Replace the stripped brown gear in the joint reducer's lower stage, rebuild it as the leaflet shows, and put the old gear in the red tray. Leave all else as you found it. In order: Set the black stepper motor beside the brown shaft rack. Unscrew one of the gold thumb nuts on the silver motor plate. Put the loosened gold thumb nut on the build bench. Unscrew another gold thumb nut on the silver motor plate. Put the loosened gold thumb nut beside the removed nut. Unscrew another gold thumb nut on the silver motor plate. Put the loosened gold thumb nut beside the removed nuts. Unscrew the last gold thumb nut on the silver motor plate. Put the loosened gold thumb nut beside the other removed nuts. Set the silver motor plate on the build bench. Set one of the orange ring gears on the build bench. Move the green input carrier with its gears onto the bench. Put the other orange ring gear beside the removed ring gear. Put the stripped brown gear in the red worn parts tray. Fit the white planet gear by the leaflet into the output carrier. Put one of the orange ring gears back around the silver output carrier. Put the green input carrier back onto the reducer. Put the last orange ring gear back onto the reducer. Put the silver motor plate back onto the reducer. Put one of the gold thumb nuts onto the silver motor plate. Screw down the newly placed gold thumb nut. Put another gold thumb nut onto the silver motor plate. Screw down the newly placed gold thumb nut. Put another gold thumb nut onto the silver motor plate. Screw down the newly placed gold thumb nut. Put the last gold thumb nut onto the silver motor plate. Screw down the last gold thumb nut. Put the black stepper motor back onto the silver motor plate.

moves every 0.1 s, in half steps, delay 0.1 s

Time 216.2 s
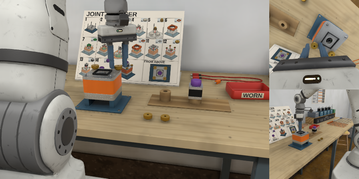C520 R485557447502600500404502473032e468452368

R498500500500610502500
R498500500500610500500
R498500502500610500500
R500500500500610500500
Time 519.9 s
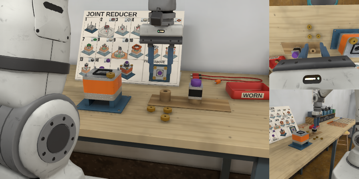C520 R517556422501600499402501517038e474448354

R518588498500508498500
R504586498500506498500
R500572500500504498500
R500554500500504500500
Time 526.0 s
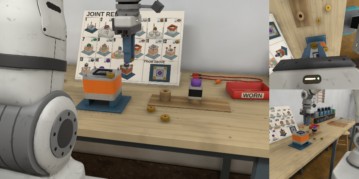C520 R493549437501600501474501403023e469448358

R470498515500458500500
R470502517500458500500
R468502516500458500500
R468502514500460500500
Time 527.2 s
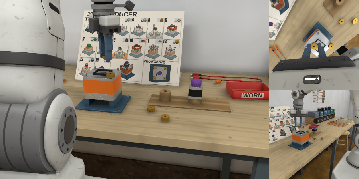C520 R475549447500600502558501419023e464450363

R472506517500458500500
R474508515500458500500
R476510513500460500500
R481516510500464500500
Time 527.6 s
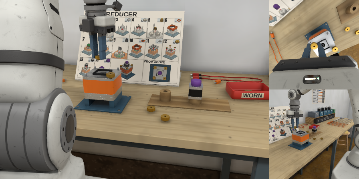C520 R469550450500600501580501440023e463451366

R487520505500470500500
R494520501500476500500
R498518500500482502500
hold
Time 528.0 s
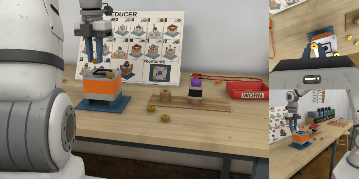C520 R467554451500600501591501459023e462452369

R500504498502498500500
hold
hold
hold
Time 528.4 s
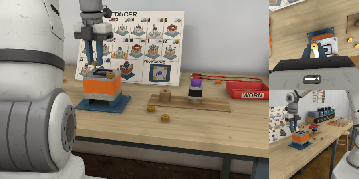C520 R466556451499600502593501463023e462452369

hold
R498500500
hold
R500502500
R500502500
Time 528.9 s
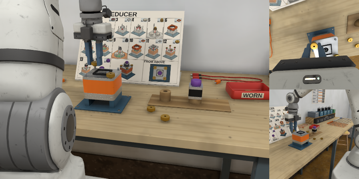C520 R466556451499600502593501463023e462452369

R500504500
hold
R500502500
R500502500
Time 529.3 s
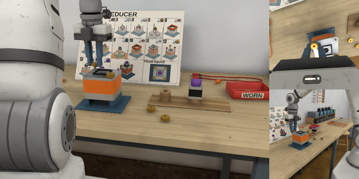C520 R466557451499600501593501463023e462452369

R500504500
hold
R500504502
R500502502
R500502502
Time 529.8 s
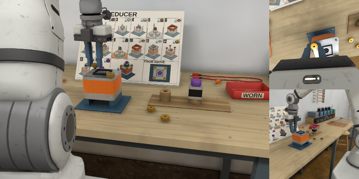C520 R466557451499600501593501463023e462452370

R500502502
R500500500500500500500
R500500502
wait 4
R500500502500532500500
R500500502500566500500
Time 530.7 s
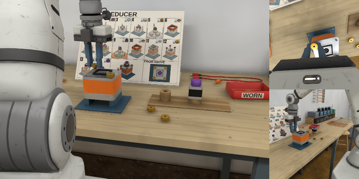C520 R466557451499600501592501461023e462452370

R500500500500592500500
R502500500500604500500
R502500500500610500500
R502500500500610500500
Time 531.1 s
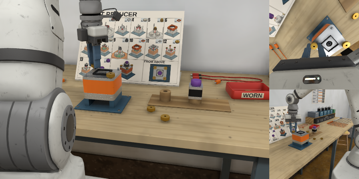C520 R466557451500600501549501413023e462452370

R502500500500610500500
R502500500500610500500
R500500500500610500500
R500500498498610500500
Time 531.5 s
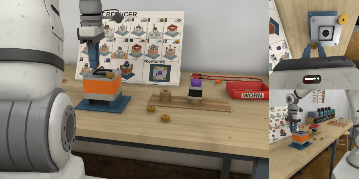C520 R466557451501600501474501403023e462452370

R500500498498610500500
R500500498500610500500
R500500498500610500500
R500500498500610500500
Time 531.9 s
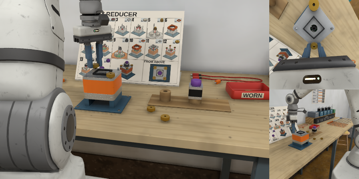C520 R466558452501600500414501449023e462452370

R500500498498610500500
R500500498500610500500
R498500498500610500500
R498500498500610500500
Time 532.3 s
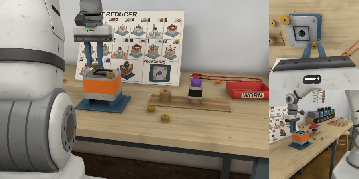C520 R466558452501600500403501524023e462453370

R498500498500610502500
R498500500500610502500
R498500500500610502500
R498500500500610500500
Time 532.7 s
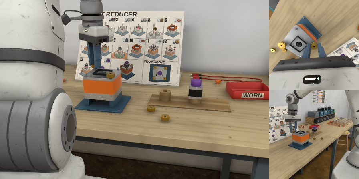C520 R466558452500600499448501585023e462453370

R498500500500612500500
R498500500500610500500
R498500500500610502500
R498500500502610500500
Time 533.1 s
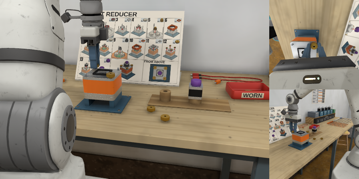C520 R466558452500600499523501597023e462452370

R498500502502610500500
R498500502500608500500
R498500502500600500500
R498500502500584500500
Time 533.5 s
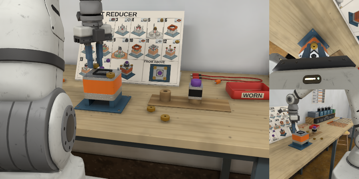C520 R466558452499600500584501554023e462452370

R498500502502552500500
hold
hold
hold
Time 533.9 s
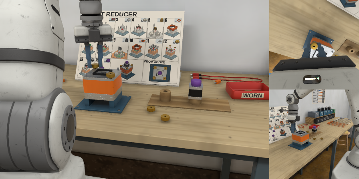C520 R466558451499600500597501526023e462452370

hold
R498500502500500500514
R498500502500500500509
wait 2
R502500500500482500500
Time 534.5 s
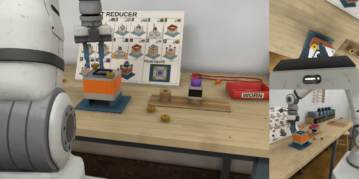C520 R466558452499600500597501525032e462452370

R502500502500450500500
R500500502500420500500
R500500500500402500500
R500500500500394502500
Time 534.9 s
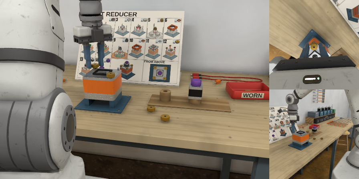C520 R466558452499600500579501561032e462453370

R500500500500390502500
R500498500500390500500
R500498498500390500500
R500498500500390500500
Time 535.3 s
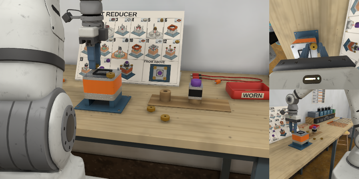C520 R466558452499600499515501599032e462453371

R502500500500390500500
R500500500500390500500
R500500500500390500500
R500500500500390500500
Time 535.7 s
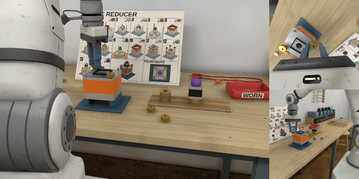C520 R466558452500600499441501581032e462453371

R500500500500390500500
R500500500500390500500
R500498500500390500500
R500500500500390500500
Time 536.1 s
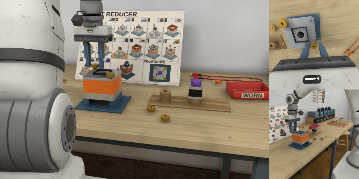C520 R466558452501600499401501516032e462453371

R500500498500390500500
R500500500500390500500
R500500500500390500500
R500500500500390500500
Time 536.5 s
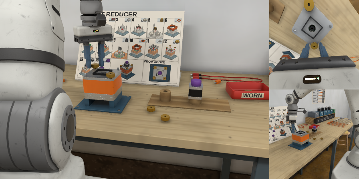C520 R466558452501600500418501442032e462453371

R500498498500390500500
R500498498500390500500
R500498500500390500500
R500498502502390500500
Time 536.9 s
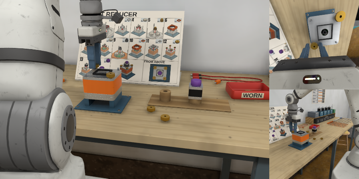C520 R466558451501600500483501402032e462453371

R500498500502390500500
R500498498500390500500
R500500500500390500500
R500500502500396500500
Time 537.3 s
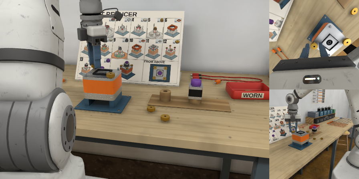C520 R466557452500600501557501418032e462452370

R500500500500406500500
R500498500500432500500
R500500500500466500500
hold
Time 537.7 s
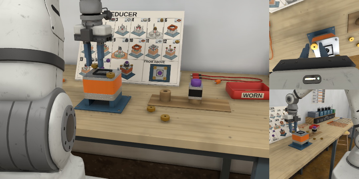C520 R466557452499600501592501462032e462453370

hold
hold
R500498500500500500495
hold
hold
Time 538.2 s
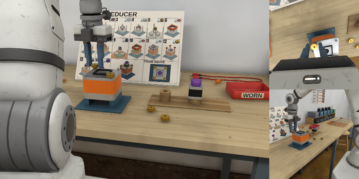C520 R466557452499600501593501463027e462453370

R500500500500500500495
hold
R498500500500500500495
hold
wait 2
